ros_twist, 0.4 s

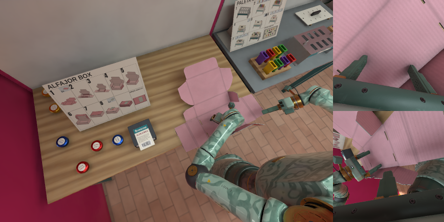R 359 -132 909, 16 70 -69, -14 -68 -72, 0. L 404 81 816, 12 -17 -98, -82 -57 0, 96. Base. Camera 313 484 1636, 32 -17 -93, -39 -92 3

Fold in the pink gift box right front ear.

right_twist: {linear: {x: -0.189, y: 0.025, z: -0.076}, angular: {x: -0.01, y: 0.01, z: -0.11}}
right_gripper: {position: 0.000}
left_twist: {linear: {x: 0.000, y: 0.000, z: 0.000}, angular: {x: 0.00, y: 0.00, z: 0.00}}
left_gripper: {position: 0.096}
cmd_vel: {linear: {x: 0.000, y: 0.000}, angular: {z: 0.000}}
